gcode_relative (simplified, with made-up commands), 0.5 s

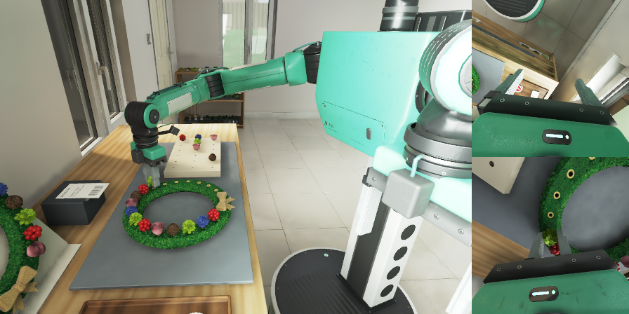R 664 -209 66, 0 0 -100, -49 87 0, 28. L 416 402 252, 0 0 -100, 0 100 0, 110. Base. Camera 677 544 485, -32 -84 -43, -94 35 1

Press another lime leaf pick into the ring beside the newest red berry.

T1 G91 G1 X0.2 Y-0.1 Z-9.0 A0.0 B0.0 C0.0 S0.3
T2 G91 G1 X0.3 Y0.0 Z-0.1
